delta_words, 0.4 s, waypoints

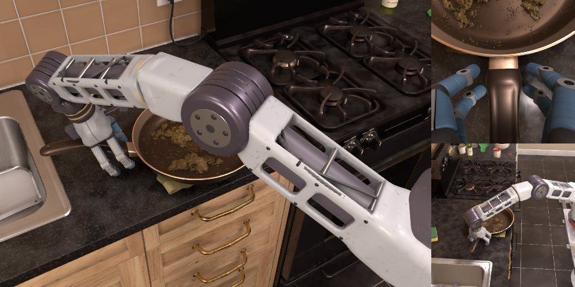R -207 732 719, 35 93 12, 32 1 -95, 64, tips 18 -41 146, 18 40 146, -18 39 147, -18 -35 147. Base. Camera 772, 1 69 72, 100 -2 0

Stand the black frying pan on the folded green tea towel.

R right 2 up 60 tipnear 2 tipleft 5 open 1i500499500m500501500r500495500 B500499500
